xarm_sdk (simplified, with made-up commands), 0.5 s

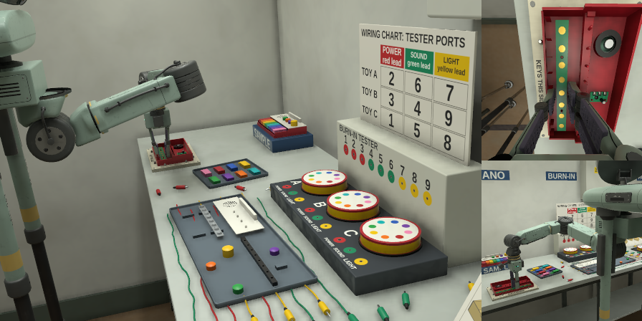R 506 412 33, 0 0 -100, 100 1 0, 21. Base. Camera 420 -1267 522, 20 93 -31, 97 -24 -9
arm.set_servo_cartesian([506.3, 412.5, 33.3, 179.9, 0.2, 90.5])
arm.set_gripper_position(151)
base.move(0.0, 0.0, 0.0)

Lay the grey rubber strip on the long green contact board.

arm.set_servo_cartesian([506.5, 411.9, 59.8, 179.9, 0.1, 90.5])
